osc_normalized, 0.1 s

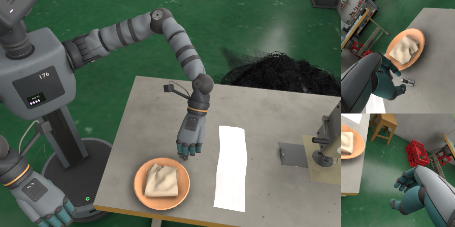R 489 -100 133, 0 0 -100, 95 31 0, 28, tips 15 25 124, 21 68 125, 4 68 125, -12 68 122, -28 71 109. L 497 279 43, 10 -2 -100, -52 85 -7, 11, tips 15 -28 124, 15 -66 126, 6 -43 74, -10 -41 66, -22 -39 60. Camera 828 -33 782, -51 38 -77, 60 80 1

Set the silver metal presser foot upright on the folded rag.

[0.000, 0.000, 0.000, 0.000, 0.000, 0.000, 0.41, 0.000, 0.000, 0.000, 0.000, 0.000, 0.000, 0.000, 0.000, 0.000, 0.000, 0.000, 0.000, 0.000, 0.000, 0.000, 0.000, 0.000, 0.000, 0.011, -0.013, -0.105, 0.77, 0.000, 0.000, 0.000, 0.000, 0.000, 0.000, 0.000, 0.000, 0.000, 0.000, 0.000, 0.000, 0.000, 0.000, 0.000]
